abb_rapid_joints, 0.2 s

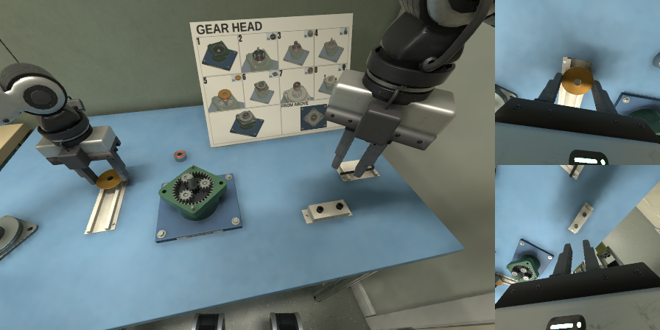R joints 109 49 -89 128 -70 95 -69, 318 -156 169, 0 0 -100, -52 -86 0, 22. L joints 88 69 -93 111 87 -85 51, 401 313 37, 0 0 -100, 15 -99 0, 57. Torso joints 383. Base. Camera 118 0 394, 66 0 -75, -1 -100 0
T_ROB_R: MoveAbsJ [109.5,49.3,-88.7,127.7,-70.1,94.6,-69.5], vmax, fine, tool0;
T_ROB_R: g_MoveTo 21.8;
T_ROB_L: MoveAbsJ [87.8,68.8,-93.4,111.4,87.3,-85.2,51.4], vmax, fine, tool0;
T_ROB_L: g_MoveTo 56.8;
Set_torso [383.4];
Set_base [0.0,0.0,0.0];

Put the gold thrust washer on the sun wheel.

T_ROB_R: MoveAbsJ [109.5,49.4,-88.7,127.7,-70.1,94.6,-69.5], vmax, fine, tool0;
T_ROB_L: MoveAbsJ [90.2,67.6,-91.4,114.1,89.5,-88.9,55.3], vmax, fine, tool0;
T_ROB_L: g_MoveTo 46.8;
Set_base [-0.2,0.0,0.0];
